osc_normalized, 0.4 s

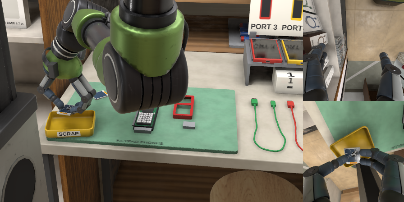R 426 65 56, 0 -3 -100, -14 -99 3, 24, tips 0 -21 129, 12 20 131, -12 21 131. L 443 594 85, 0 0 -100, -100 0 0, 126, tips 0 75 145, 12 -74 147, -12 -74 147. Camera -428 -323 570, 86 19 -47, 21 -98 -1

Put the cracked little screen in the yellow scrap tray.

[-0.013, -0.002, -0.176, 0.000, 0.000, 0.000, 0.85, 0.000, 0.000, 0.000, 0.000, 0.000, 0.000, 0.000, 0.000, 0.000, 0.000, 0.000, 0.000, 0.000, 0.000, 0.000, -1.00, 0.000, 0.000, 0.000, 0.000, 0.000, 0.000, 0.000, 0.000, 0.000]
